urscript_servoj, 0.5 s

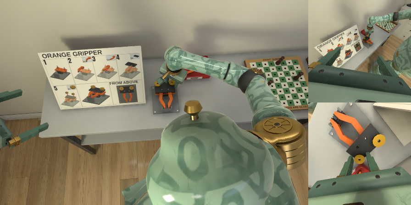R joints 51 36 -59 90 91 -110 138, 477 -223 85, 0 1 -100, 85 52 1, 39. L joints 51 72 -17 113 -86 91 -68, 423 267 466, 27 -77 -57, -96 -24 -13, 110. Torso joints 382. Base. Camera 97 67 993, 34 -17 -93, -47 -88 -1
servoj([0.8822, 0.6359, -1.0328, 1.5718, 1.5931, -1.9148, 2.4027]) # right
rq_move(165) # right
servoj([0.8979, 1.2518, -0.3015, 1.9760, -1.5088, 1.5901, -1.1828]) # left
rq_move(0) # left
set_torso([0.382])
set_base([0.000, 0.000, 0.0000])

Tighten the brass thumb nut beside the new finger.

servoj([0.8830, 0.6414, -1.0369, 1.5779, 1.5875, -1.9058, 1.2839]) # right
set_base([0.000, 0.000, 0.0004])
